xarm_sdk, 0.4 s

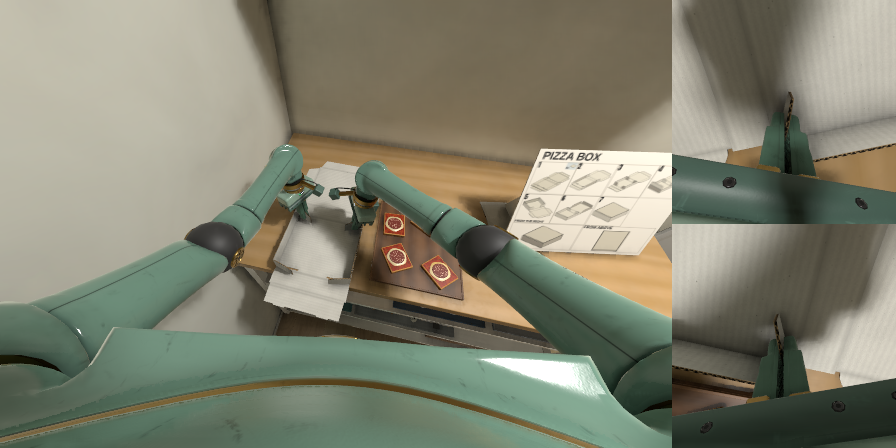R 493 -35 911, -3 14 -99, 97 24 0, 3. L 526 133 912, -9 -12 -99, -80 60 0, 2. Base. Camera 97 4 1513, 55 3 -83, 5 -100 0
right.set_servo_cartesian([492.8, -34.8, 911.1, 179.8, -8.2, 104.1])
right.set_gripper_position(20)
left.set_servo_cartesian([526.3, 132.7, 911.8, -179.9, -8.7, -126.8])
left.set_gripper_position(19)
base.move(0.0, 0.0, 0.0)

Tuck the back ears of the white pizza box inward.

right.set_servo_cartesian([487.4, -37.3, 911.0, 179.9, -8.1, 116.4])
right.set_gripper_position(69)
left.set_servo_cartesian([522.5, 136.8, 911.5, -180.1, -8.4, -139.1])
left.set_gripper_position(31)
base.move(0.2, 0.0, 0.0)
